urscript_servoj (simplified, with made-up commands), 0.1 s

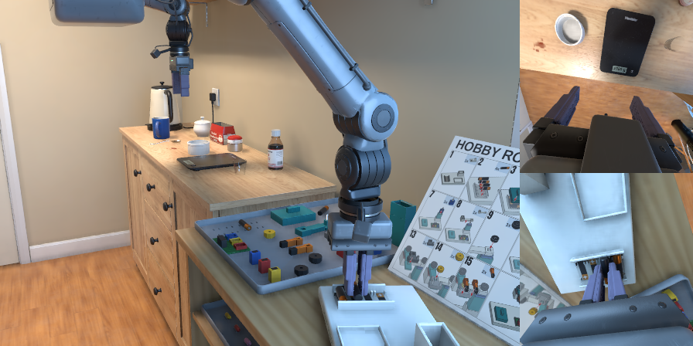R joints 45 74 -94 74 -41 0 25, 313 -594 52, 0 0 -100, -92 40 0, 12. L joints 5 92 -21 119 -75 -6 117, 319 473 283, 0 0 -100, 0 -100 0, 94. Torso joints 740. Base. Camera -132 -1178 441, 40 88 -26, 91 -42 0
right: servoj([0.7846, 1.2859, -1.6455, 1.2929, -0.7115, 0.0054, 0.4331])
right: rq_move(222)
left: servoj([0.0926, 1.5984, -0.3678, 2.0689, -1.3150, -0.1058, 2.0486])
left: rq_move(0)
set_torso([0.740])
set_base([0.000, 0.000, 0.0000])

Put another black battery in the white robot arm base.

right: servoj([0.7757, 1.2723, -1.6471, 1.2747, -0.7012, 0.0101, 0.4308])
right: rq_move(254)
set_base([0.000, 0.000, 0.0004])
